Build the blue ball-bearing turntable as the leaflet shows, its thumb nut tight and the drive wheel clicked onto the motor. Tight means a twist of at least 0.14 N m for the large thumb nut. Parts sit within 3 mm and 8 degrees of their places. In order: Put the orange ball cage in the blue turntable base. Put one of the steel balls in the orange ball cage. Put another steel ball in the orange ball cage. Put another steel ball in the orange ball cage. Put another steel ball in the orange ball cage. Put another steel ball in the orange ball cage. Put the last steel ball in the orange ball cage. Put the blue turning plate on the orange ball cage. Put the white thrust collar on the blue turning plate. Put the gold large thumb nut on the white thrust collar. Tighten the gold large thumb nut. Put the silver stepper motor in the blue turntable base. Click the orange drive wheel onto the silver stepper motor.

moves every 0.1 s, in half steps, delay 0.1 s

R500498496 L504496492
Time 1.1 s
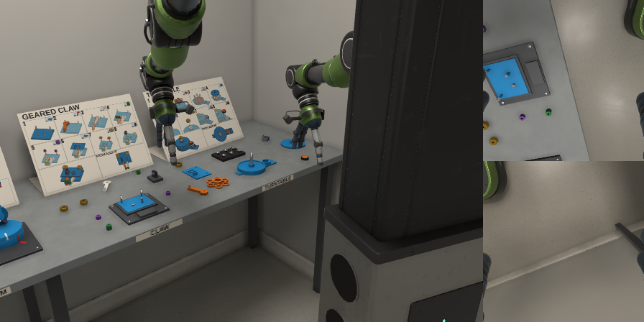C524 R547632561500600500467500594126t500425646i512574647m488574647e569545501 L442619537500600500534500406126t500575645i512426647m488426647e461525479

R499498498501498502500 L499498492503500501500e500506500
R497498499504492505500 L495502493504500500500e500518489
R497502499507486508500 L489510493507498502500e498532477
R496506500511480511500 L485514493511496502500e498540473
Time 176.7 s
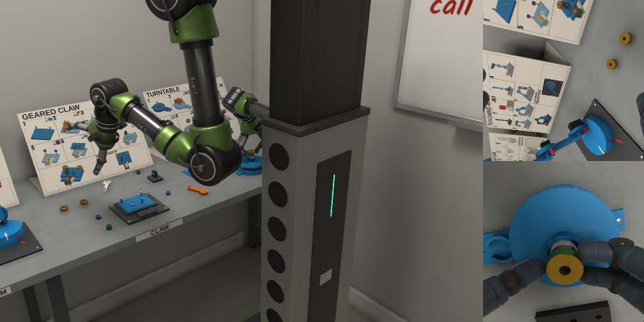C524 R506662631500600501414500449026t500477630i512520631m488520631e550605559 L380620545433556548545583467126t500575645i512426647m488426647e479603481

hold
Ri500501500
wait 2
R501500497500486500500
R501500497500462500500
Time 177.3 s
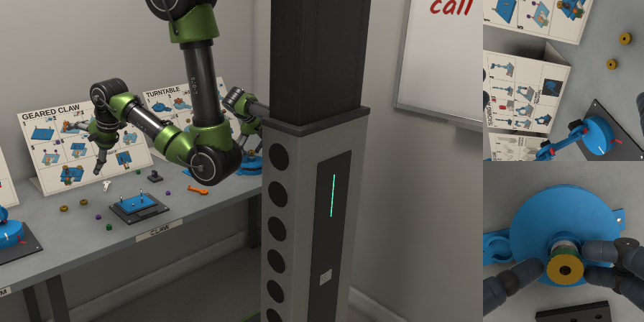C524 R506662631500600501414500449030t500476630i512523631m488523631e550605559 L380620545433556548545583467126t500575645i512426647m488426647e479603481

R501500497500438500500
R501498497500426500500
R499498498500422500500
R501498497502420499500
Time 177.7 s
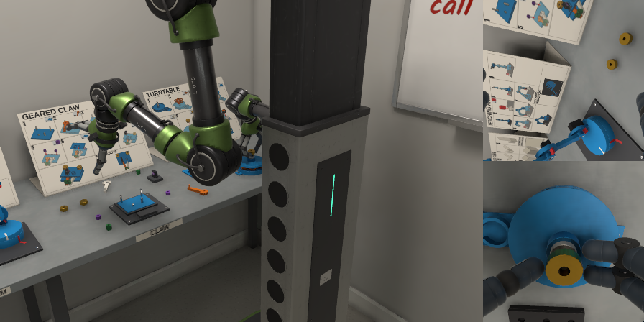C524 R505662631500600500436500423030t500476630i512523631m488523631e554605556 L380620545433556548545583467126t500575645i512426647m488426647e479603481

R501500497503420501500
R502500499503420501500
R502498499501422502500
R502498499500436500500
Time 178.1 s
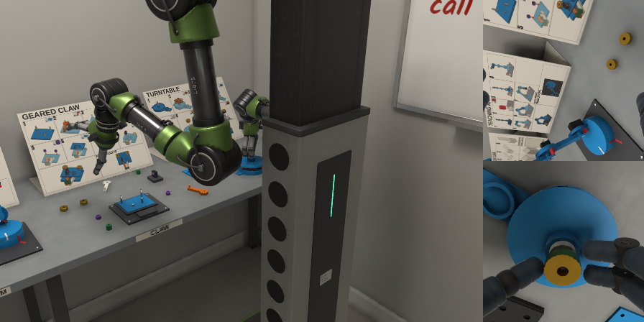C524 R505662631500600500478500402030t500476630i512523631m488523631e559604550 L380620545433556548545583467126t500575645i512426647m488426647e479603481

R502498499503460501500
hold
hold
R500498500500500500500
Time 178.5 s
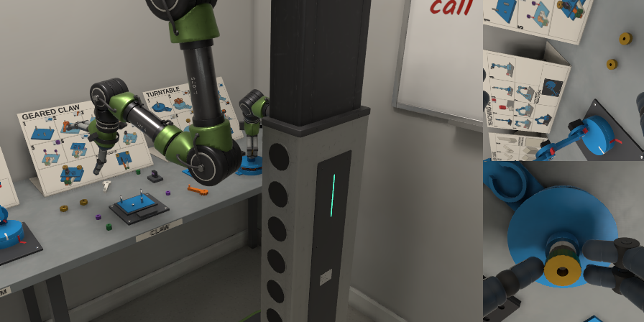C524 R505662631500600501501501400030t500476630i512523631m488523631e561603546 L380620545433556548545583467126t500575645i512426647m488426647e479603481

hold
hold
hold
Rt500505500i500495500m500495500
Rm500494500
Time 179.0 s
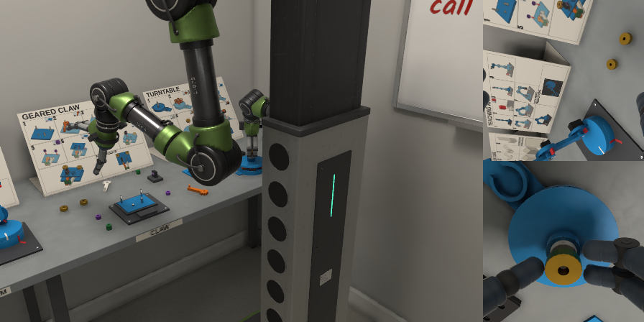C524 R505662631500600501501501400030t500476630i512523631m488523631e561603546 L380620545433556548545583467126t500575645i512426647m488426647e479603481

Rt500506500i500495500m500494500
R501500497t500500499i500495499m500494499
Ri500495500m500499499
Rt500503498i500499499m500498498
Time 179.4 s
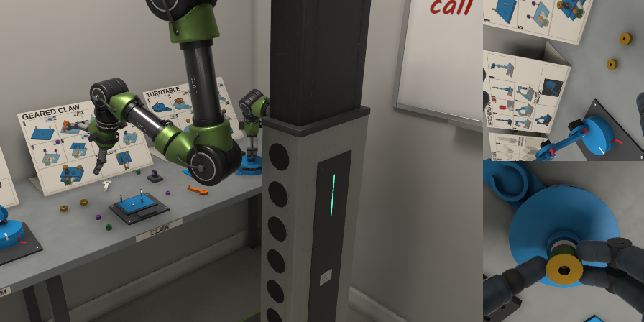C524 R505662631500600501501501400021t500479630i512518631m488517632e561603547 L380620545433556548545583467126t500575645i512426647m488426647e479603481

Rt500506498i500499499m500497498
Rt500509497i500497498m500496498
Rm500496498
hold
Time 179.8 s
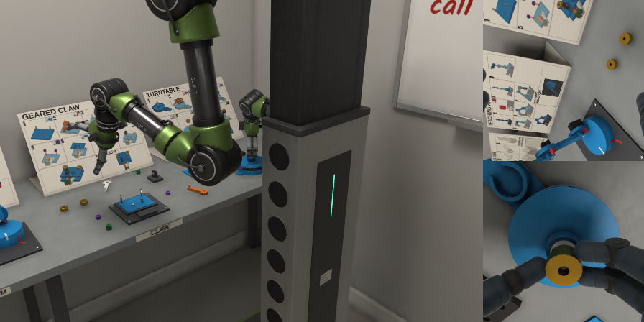C524 R505662631500600501501501400019t500480630i512517630m488517630e561603547 L380620545433556548545583467126t500575645i512426647m488426647e479603481

R501498497t500507497
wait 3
R501498497500514500500
R501498497500538500500
R502498499500560500500
R502500499500574500500
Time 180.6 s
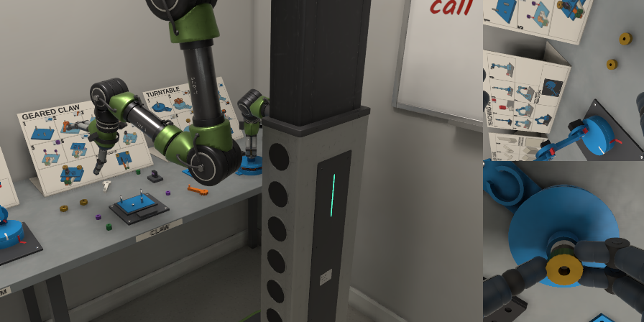C524 R505662631500600500489500401019t500480630i512517630m488517630e560603547 L380620545433556548545583467126t500575645i512426647m488426647e479603481

R502498499500580500500
R502498499500580500500
R500498500500580500500
R501498497500580500500
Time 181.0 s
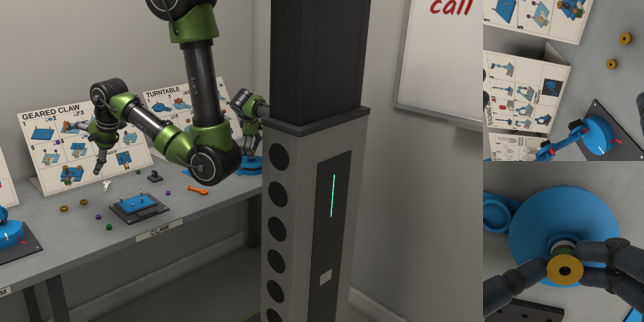C524 R505662631499600500446500416019t500481630i512517630m488517630e557604553 L380620545433556548545583467126t500575645i512426647m488426647e479603481

R501498497500580500500
R501498497500566500500
R502498499499540498500
hold
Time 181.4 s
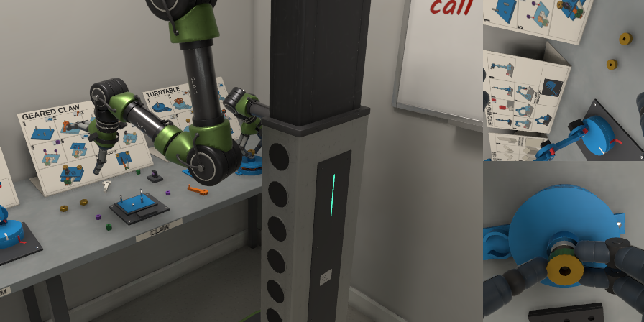C524 R506662631499600501416500446019t500481629i512517630m488517630e551605558 L380620545433556548545583467126t500575645i512426647m488426647e479603481

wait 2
Rt500505498i500497499m500496499
Rt500501499i500499499m500499499
Rt500499500i500501500m500501500
Rt500498500i500502500m500502500
Rt500497500i500503500m500503500
Rt500496500i500504500m500504500
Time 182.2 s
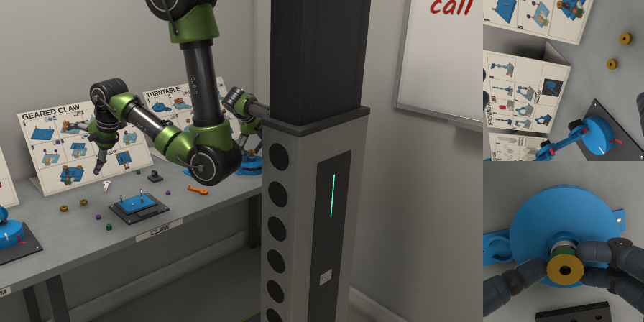C524 R506662631500600500414500449022t500479630i512519631m488519631e550605559 L380620545433556548545583467126t500575645i512426647m488426647e479603481

Rt500497500
hold
hold
Ri500501500
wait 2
R501500497500486500500
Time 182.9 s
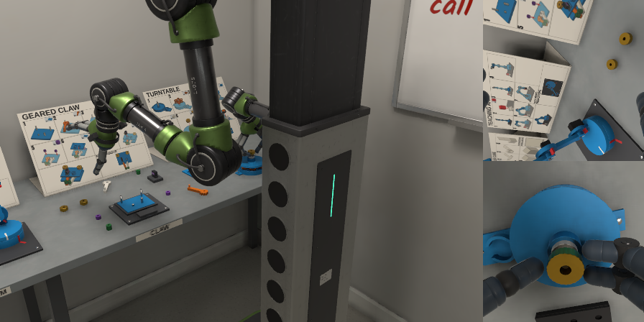C524 R506662631500600500414500449030t500476630i512523631m488523631e550605559 L380620545433556548545583467126t500575645i512426647m488426647e479603481

R501500497500462500500
R501500497500438500500
R501498497500426500500
R501498497501422502500
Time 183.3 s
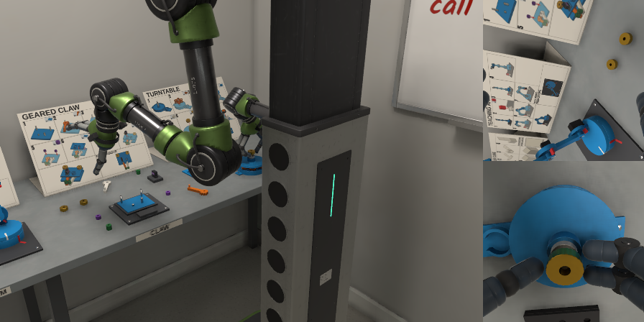C524 R506662631500600500424500435030t500476630i512523631m488523631e552605557 L380620545433556548545583467126t500575645i512426647m488426647e479603481

R501498497503422501500
R501500497503420501500
R501500497502420499500
R501500497500420500500
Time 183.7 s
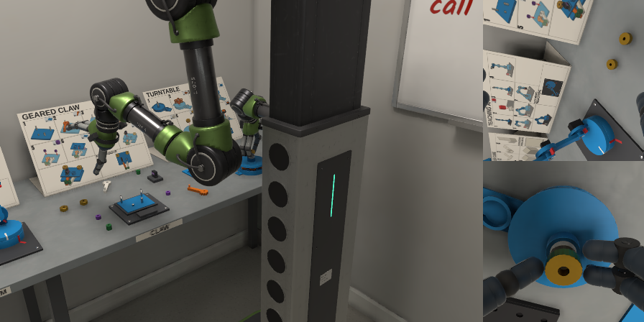C524 R505662631500600500461500408030t500476630i512523631m488523631e558604551 L380620545433556548545583467126t500575645i512426647m488426647e479603481

R502498499501436502500
R503498501503460501500
hold
hold
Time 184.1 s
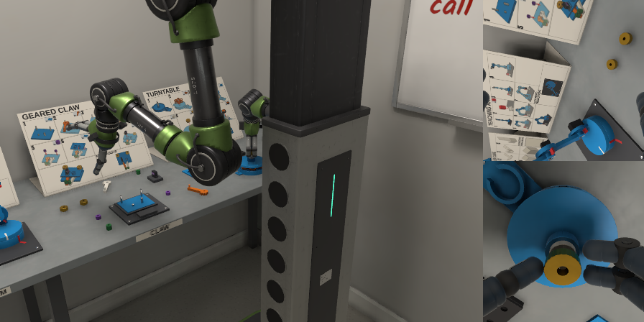C524 R505662631500600500499500400030t500476630i512523631m488523631e561603547 L380620545433556548545583467126t500575645i512426647m488426647e479603481

hold
R499498498
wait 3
Rt500505500i500495500m500495500
hold
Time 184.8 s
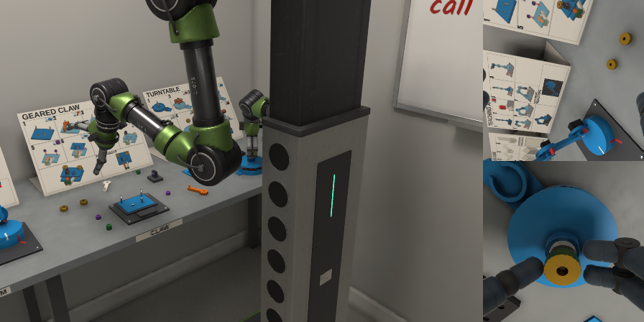C524 R505662631500600501501501400030t500476630i512523631m488523631e561603546 L380620545433556548545583467126t500575645i512426647m488426647e479603481

Rt500505500i500495500m500495500
Rt500500499i500495500m500495500
Rt500499499i500495500m500495500
Ri500495499m500500499
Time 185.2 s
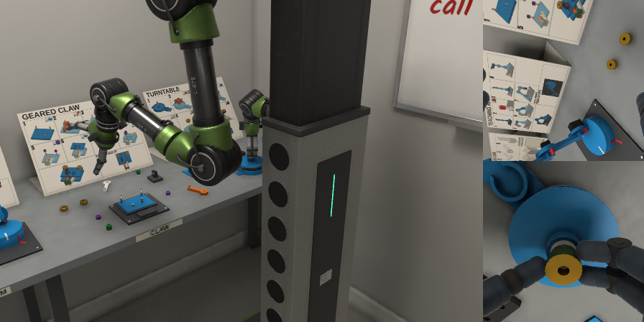C524 R505662631500600501501501400022t500479630i512517631m488518631e561603546 L380620545433556548545583467126t500575645i512426647m488426647e479603481

Rt500504499i500499499m500499499
Rt500507498i500498498m500498498
hold
Rm500497499
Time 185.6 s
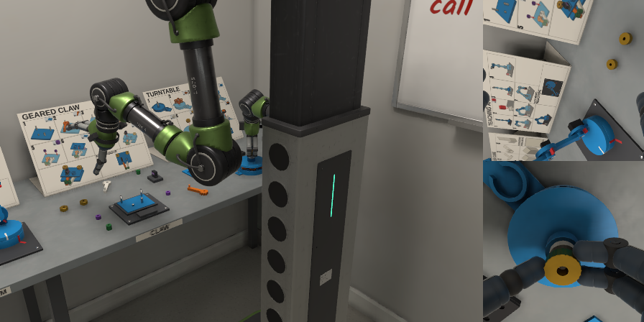C524 R505662631500600501501501400020t500479630i512516631m488516630e561603546 L380620545433556548545583467126t500575645i512426647m488426647e479603481

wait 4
Rt500505497
hold
hold
R502498499t500506497i500497498m500496498
hold
hold
R501498497500504500500
R501498497500526500500
R501498497500550500500
R502498499500570500500
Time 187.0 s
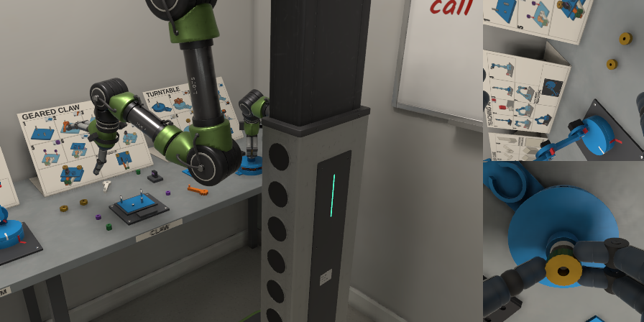C524 R505662631500600501497501400019t500480629i512516630m488516630e561603547 L380620545433556548545583467126t500575645i512426647m488426647e479603481

R502498499500578500500
R502498499500580500500
R502498499500580500500
R502498499500580500500
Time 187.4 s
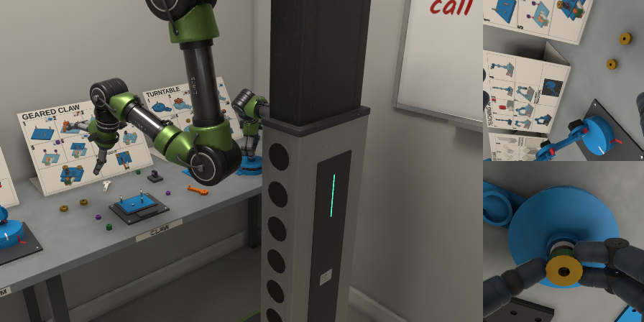C524 R505662631500600500456500410019t500480629i512516630m488517630e557604552 L380620545433556548545583467126t500575645i512426647m488426647e479603481

R502498499500580500500
R501498497500574500500
R502498499500552500500
hold
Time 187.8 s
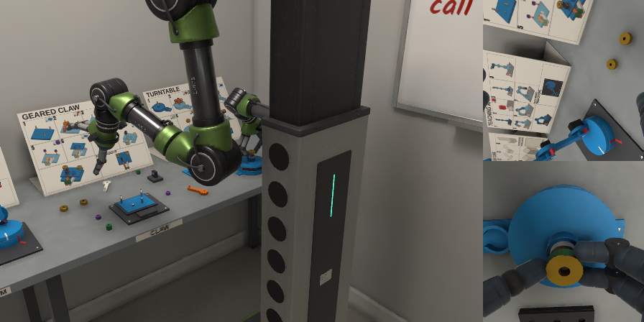C524 R505662631499600501421500439019t500480629i512516630m488517630e552605558 L380620545433556548545583467126t500575645i512426647m488426647e479603481

hold
hold
hold
Rt500503499i500498499m500497499
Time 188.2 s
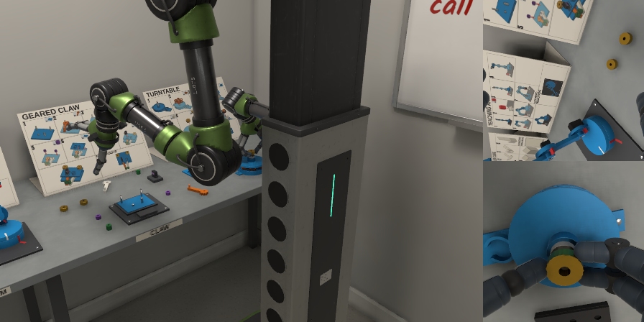C524 R506662631500600501414500449020t500480629i512517630m488517630e551605559 L380620545433556548545583467126t500575645i512426647m488426647e479603481

Rt500499500i500499500m500499500
Rt500498500i500501500m500501500
Rt500497500i500503500m500503500
Rt500497500i500504500m500504500
hold
Rt500499500i500503500m500503500
hold
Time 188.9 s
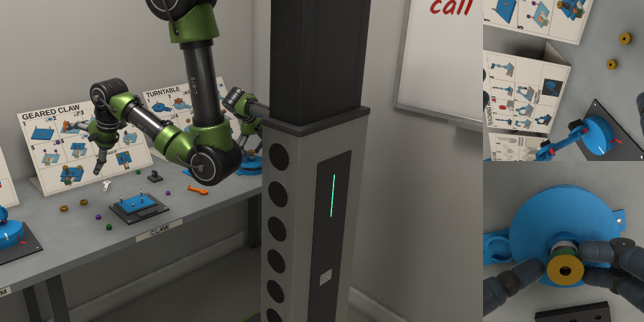C524 R506662631500600501414500449027t500477629i512520631m488521631e550605559 L380620545433556548545583467126t500575645i512426647m488426647e479603481

Ri500502500
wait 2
R501500497500486500500
R501500497500462500500
R501500497500438500500
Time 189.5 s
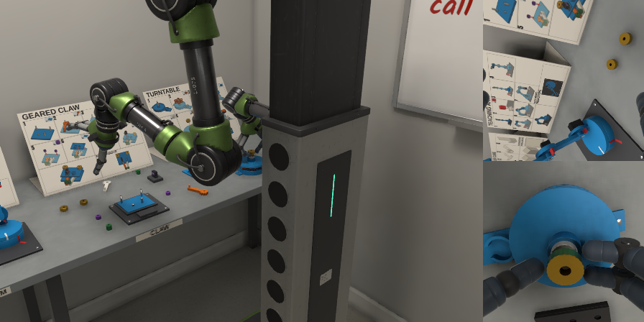C524 R506662631500600501415500447030t500476629i512523631m488523631e551605559 L380620545433556548545583467126t500575645i512426647m488426647e479603481

R501498497500426500500
R499498498503422501500
R501498497503422501500
R502500499503420501500
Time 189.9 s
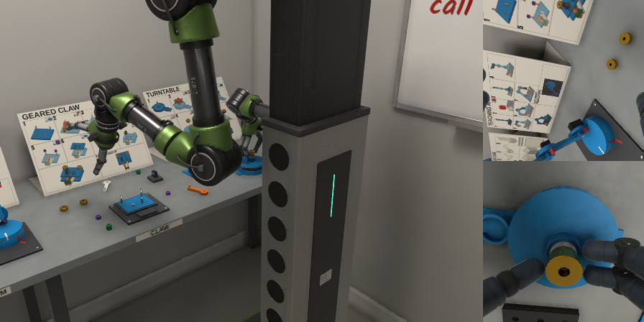C524 R505662631500600500441500419030t500476629i512523631m488523631e555605554 L380620545433556548545583467126t500575645i512426647m488426647e479603481

R502500499500420500500
R500498500500420500500
R502498499500436500500
R502498499503460501500
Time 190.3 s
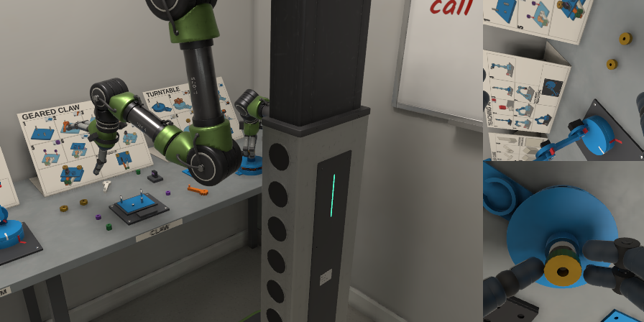C524 R505662631500600500484500401030t500476629i512523631m488523631e560604549 L380620545433556548545583467126t500575645i512426647m488426647e479603481

hold
hold
R500498500
hold
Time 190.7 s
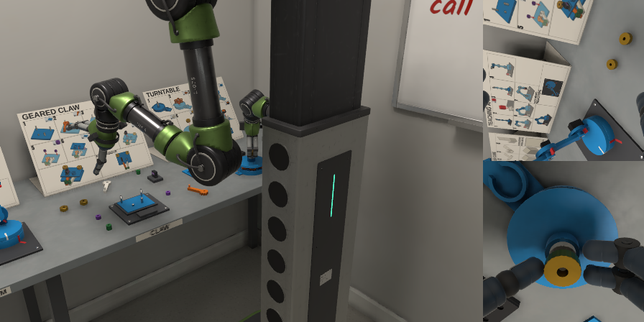C524 R505662631500600500502500400030t500476629i512523631m488523631e561603546 L380620545433556548545583467126t500575645i512426647m488426647e479603481

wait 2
Rt500504500i500496500m500495500
Rt500505500i500495500
Ri500495500m500495500
Rt500499500i500495500m500495500
